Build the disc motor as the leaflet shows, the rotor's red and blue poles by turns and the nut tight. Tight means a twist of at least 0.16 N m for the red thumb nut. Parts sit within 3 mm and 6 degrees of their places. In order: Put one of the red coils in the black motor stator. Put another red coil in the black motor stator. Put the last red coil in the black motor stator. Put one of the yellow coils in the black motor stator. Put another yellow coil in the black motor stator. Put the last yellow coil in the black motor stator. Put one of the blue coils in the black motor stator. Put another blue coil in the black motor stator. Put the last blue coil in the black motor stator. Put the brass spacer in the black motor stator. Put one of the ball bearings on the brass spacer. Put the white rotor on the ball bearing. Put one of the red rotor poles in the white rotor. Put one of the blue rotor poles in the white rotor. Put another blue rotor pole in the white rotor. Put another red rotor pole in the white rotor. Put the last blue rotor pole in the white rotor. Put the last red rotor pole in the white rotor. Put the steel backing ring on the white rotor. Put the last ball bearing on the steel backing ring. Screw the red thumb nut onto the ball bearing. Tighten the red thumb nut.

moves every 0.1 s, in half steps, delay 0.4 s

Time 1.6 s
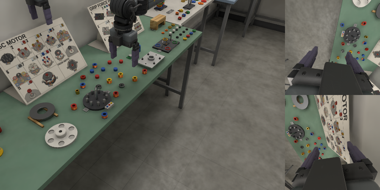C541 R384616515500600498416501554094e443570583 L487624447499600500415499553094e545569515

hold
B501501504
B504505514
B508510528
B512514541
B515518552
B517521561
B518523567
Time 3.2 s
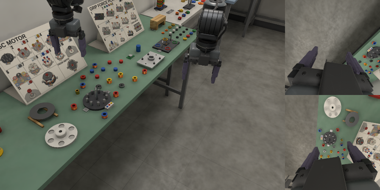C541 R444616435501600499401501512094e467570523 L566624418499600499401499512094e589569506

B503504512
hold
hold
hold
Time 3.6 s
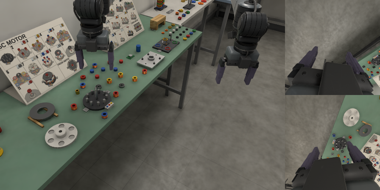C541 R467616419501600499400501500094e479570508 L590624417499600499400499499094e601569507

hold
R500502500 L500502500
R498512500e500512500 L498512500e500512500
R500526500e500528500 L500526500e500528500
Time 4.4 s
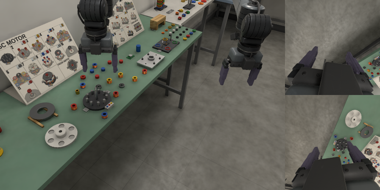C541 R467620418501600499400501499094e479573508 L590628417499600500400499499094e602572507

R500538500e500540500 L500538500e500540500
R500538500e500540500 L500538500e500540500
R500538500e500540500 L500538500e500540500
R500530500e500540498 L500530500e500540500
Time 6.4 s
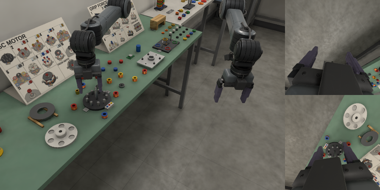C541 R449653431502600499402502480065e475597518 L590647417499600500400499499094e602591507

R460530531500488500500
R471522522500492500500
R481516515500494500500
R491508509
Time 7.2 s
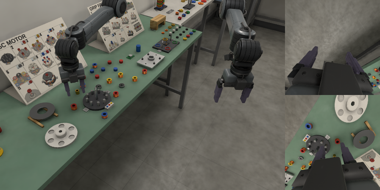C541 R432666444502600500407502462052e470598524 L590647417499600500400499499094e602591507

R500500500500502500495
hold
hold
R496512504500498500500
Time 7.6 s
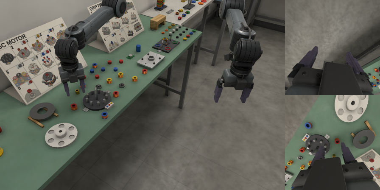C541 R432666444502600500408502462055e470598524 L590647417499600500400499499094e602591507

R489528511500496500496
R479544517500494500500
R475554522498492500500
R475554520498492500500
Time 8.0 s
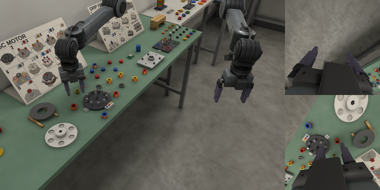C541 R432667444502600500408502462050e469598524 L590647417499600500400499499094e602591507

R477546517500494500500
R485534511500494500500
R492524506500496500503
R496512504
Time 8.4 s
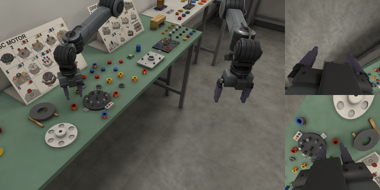C541 R427679449502600499410501457047e465598525 L590647417499600500400499499094e602591507

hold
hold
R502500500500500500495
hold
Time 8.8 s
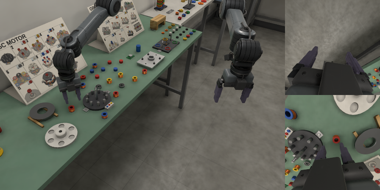C541 R424684450502600500411502454047e463597525 L590647417499600500400499499094e602591507

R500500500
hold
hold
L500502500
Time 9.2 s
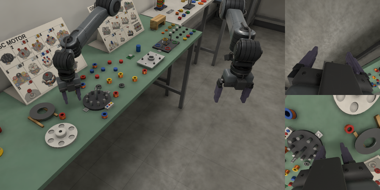C541 R424684450502600499411502454047e463597525 L590647417499600500400499499094e602591507

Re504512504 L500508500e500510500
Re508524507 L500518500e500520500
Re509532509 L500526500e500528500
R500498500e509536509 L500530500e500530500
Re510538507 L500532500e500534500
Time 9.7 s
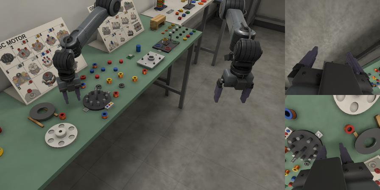C541 R424684450502600499411502454044e463598525 L590647417499600500400499499094e602592507

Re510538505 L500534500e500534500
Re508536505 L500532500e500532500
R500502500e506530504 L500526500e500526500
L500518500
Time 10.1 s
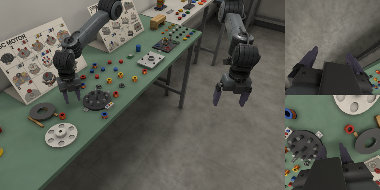C541 R424684450502600499411501454044e465606527 L590654417499600500400499499094e602599507

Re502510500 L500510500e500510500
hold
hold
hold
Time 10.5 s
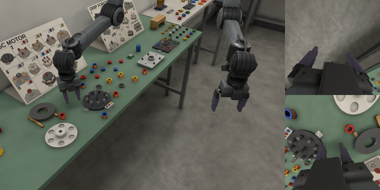C541 R424684451502600499411501454044e467612527 L590660417499600500400499499094e602605507

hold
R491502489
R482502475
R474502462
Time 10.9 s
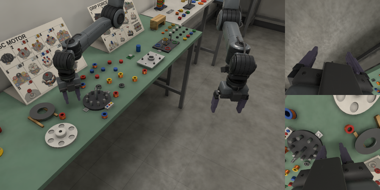C541 R424684450502600499411502454044e467612527 L590661417499600500400499499094e602605507

R469504450
R469502450
R473500456
R480502469
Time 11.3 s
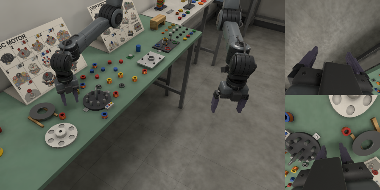C541 R421685445502600500411502454044e463610522 L590661417499600500400499499094e602605507

R487500479
R493500488
hold
hold
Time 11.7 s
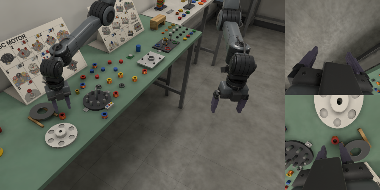C541 R415685436502600500411502454044e456602511 L590661417499600499400499499094e602605507

hold
R502504500
R502510500
R504516498
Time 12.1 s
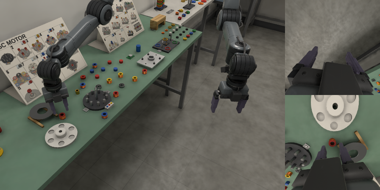C541 R414685435502600500411502454044e455601509 L591661417499600500400499499094e602605507

R504520498
R502522498
R500520498
R500516498
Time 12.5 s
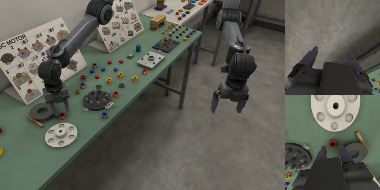C541 R415687434502600500411502454044e454600508 L590661417499600500400499499094e602605507

R502512500
R502506502
hold
hold
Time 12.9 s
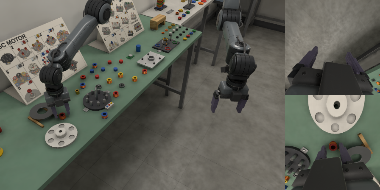C541 R415692434502600500411502454044e453598505 L590661417499600499400499499094e602605507

R500500500500500500479
hold
hold
hold
hold
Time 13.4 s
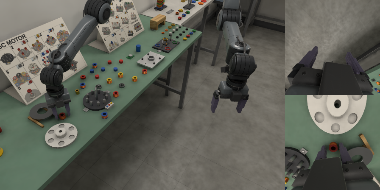C541 R415693434502600499411502454044e453598505 L590661417499600500400499499094e602605507

hold
R500500500500500500495
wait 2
R500484500
R498466500
R500448500
R504436504
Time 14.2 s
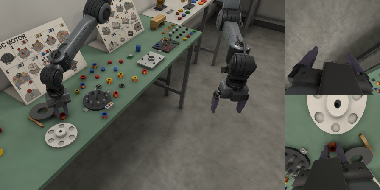C541 R415693434502600499411502454027e453598505 L590661417499600500400499499094e602605507

R524448527
R545472553
R560492568
R564500566
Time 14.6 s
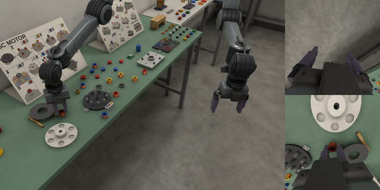C541 R415684434502600499411501454027e456602511 L590661417499600500400499499094e602605507

R562500560
R558502557
R547510547
R536518536
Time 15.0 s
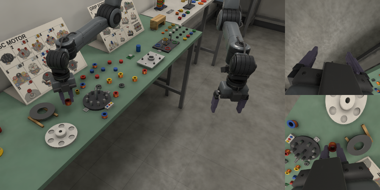C541 R425678445502600499411501454027e469612526 L591661417499600500400499499094e602605507

R519522519
R504524504
R498516498
hold
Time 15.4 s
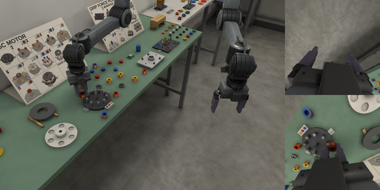C541 R437679457502600499411501454027e477616537 L591661417499600500400499499094e602605507

hold
hold
hold
hold
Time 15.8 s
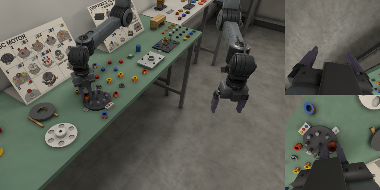C541 R438683458502600499411502454027e477616538 L590661417499600500400499499094e602605507

hold
hold
R502502500
R504504500
hold
hold
R500500498
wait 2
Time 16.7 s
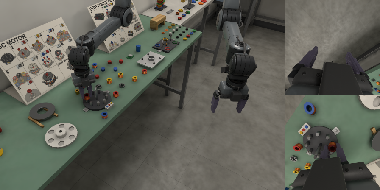C541 R439684458502600500411502454027e477616538 L590661417499600500400499499094e602605507

R500502500
R502506500
R502508500
R502508500
R502508500
R502508500
hold
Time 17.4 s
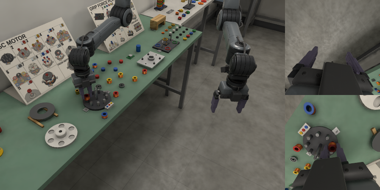C541 R439684458502600500411502454027e476616538 L590661417499600500400499499094e602605507

hold
hold
R502506500
R502512500
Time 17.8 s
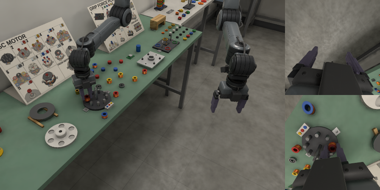C541 R439686458502600500411501454027e476616538 L590661417499600500400499499094e602605507

R502514500
R502514502
R502512502
R502512500
R504510500
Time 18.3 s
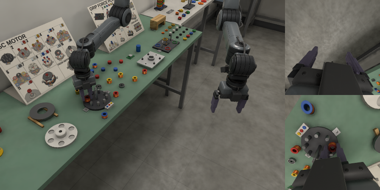C541 R439688458502600500411501454027e475616538 L590661417499600500400499499094e602605507

R504510502
hold
R504508502500500500500
hold
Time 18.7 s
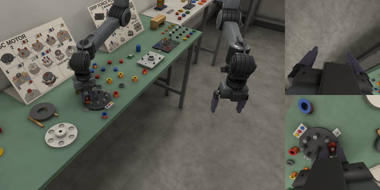C541 R439690458502600499411501454026e474616538 L590661417499600500400499499094e602605507

hold
R504510502
hold
R504512502
R504514502
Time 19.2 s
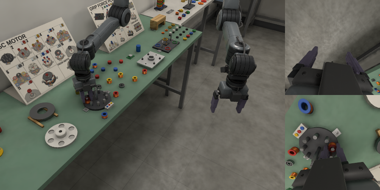C541 R439690458502600499411501454026e474616538 L590661417499600500400499499094e602605507

hold
R504510502
hold
hold
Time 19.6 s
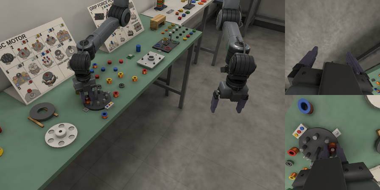C541 R439690458502600499411501454026e474616538 L590661417499600500400499499094e602605507

R504506502
R502502504
R502500504
R502496502
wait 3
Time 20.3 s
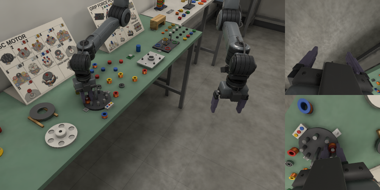C541 R439690458502600499411501454025e474616538 L590661417499600500400499499094e602605507

R502500502500500500490
hold
hold
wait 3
R502502502
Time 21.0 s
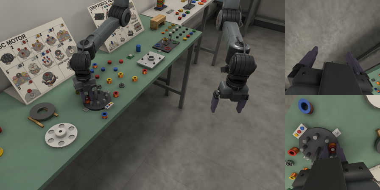C541 R439690458501600499411501454025e474616539 L590661417499600500400499499094e602605507

R502504502
R502508502
R502512502
R502514502
R504516502
R504518502
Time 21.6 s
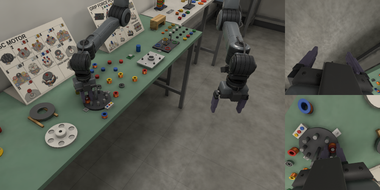C541 R439690458501600499411501454025e474616538 L590661417499600500400499499094e602605507

hold
hold
R504514504 L502498500
R504508504
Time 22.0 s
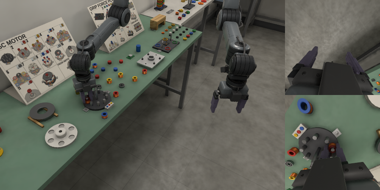C541 R439690458502600499411501454025e474616538 L590661417499600500400499499094e602605507

R504504502
R504500502
R504498502
R502496502
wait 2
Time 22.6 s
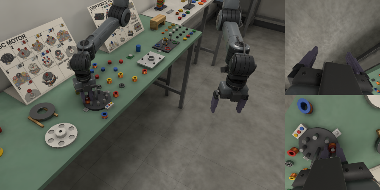C541 R439690458501600499411501454025e474616539 L590661417499600500400499499094e602605507

hold
R504494502
R504488502
R502484502
R502482502
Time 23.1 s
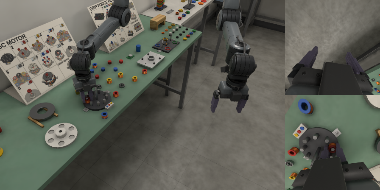C541 R439690458501600499411501454025e474616539 L590661417499600500400499499094e602605507

R502480502
R504482500
R504488500
hold
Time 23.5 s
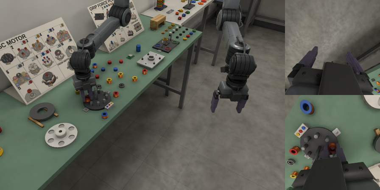C541 R439687458501600499411501454025e475616539 L590661417499600500400499499094e602605507

R498500500
R498506500
R498508500
R498510500
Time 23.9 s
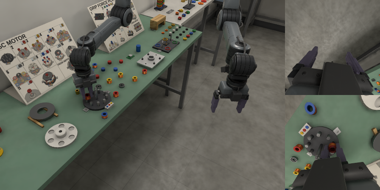C541 R440684458502600499411501454025e477616539 L591661417499600500400499499094e602605507

R500512500
R502514500
R502516500
R502516500
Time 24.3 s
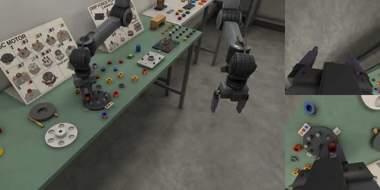C541 R439685458502600499411501454025e476616539 L590661417499600500400499499094e602605507

R502514500
R502514500
R502512500
R502510500
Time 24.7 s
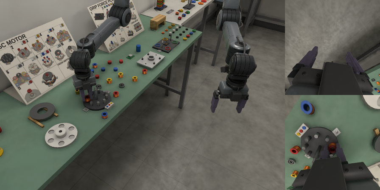C541 R439688458501600499411501454025e475616538 L590661417499600500400499499094e602605507

R502512502
R502514502
hold
hold
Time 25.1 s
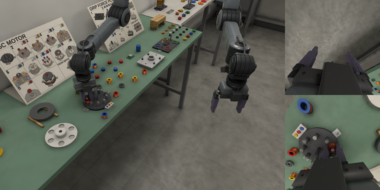C541 R439690458502600499411501454025e474616538 L590661417499600500400499499094e602605507

hold
R504510502
R504504502
R504500502
R504496502
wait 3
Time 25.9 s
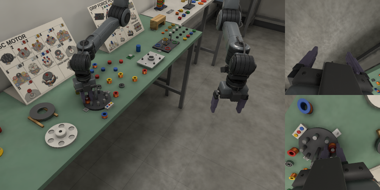C541 R439690458501600499411501454025e474616538 L590661417499600500400499499094e602605507

R502502502
R502504502
R502504502
hold
R502502502
hold
